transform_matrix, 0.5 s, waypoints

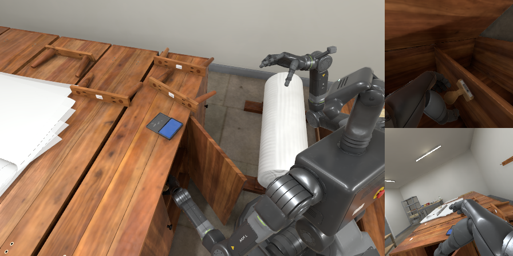R 466 -55 653, -26 93 -27, 83 36 42, 96, tips 15 -12 123, 21 106 124, 4 106 125, -13 107 122, -28 104 102. L 523 471 61, 52 61 -60, -64 74 21, 56, tips 15 -11 124, 21 -82 125, 4 -82 125, -13 -83 121, -27 -85 109. Camera 41 576 1182, 53 -31 -79, -51 -86 0
right matrix: -0.491 0.830 -0.264 0.466 0.112 0.361 0.926 -0.055 0.864 0.425 -0.270 0.653; gripper: 0.096; thumb: 0.015 -0.012 0.123; index: 0.021 0.106 0.124; middle: 0.004 0.106 0.125; ring: -0.013 0.107 0.122; little: -0.028 0.104 0.102
left matrix: -0.571 -0.636 0.520 0.523 -0.274 0.744 0.610 0.471 -0.774 0.206 -0.599 0.061; gripper: 0.056; thumb: 0.015 -0.011 0.124; index: 0.021 -0.082 0.125; middle: 0.004 -0.082 0.125; ring: -0.013 -0.083 0.121; little: -0.027 -0.085 0.109

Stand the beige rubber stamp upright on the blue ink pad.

right matrix: -0.491 0.830 -0.264 0.466 0.111 0.361 0.926 -0.055 0.864 0.426 -0.270 0.653
left matrix: -0.571 -0.635 0.520 0.525 -0.274 0.744 0.609 0.472 -0.774 0.206 -0.599 0.059; gripper: 0.042; thumb: 0.015 -0.019 0.124; index: 0.021 -0.074 0.125; middle: 0.004 -0.074 0.125; ring: -0.013 -0.075 0.121; little: -0.027 -0.076 0.109
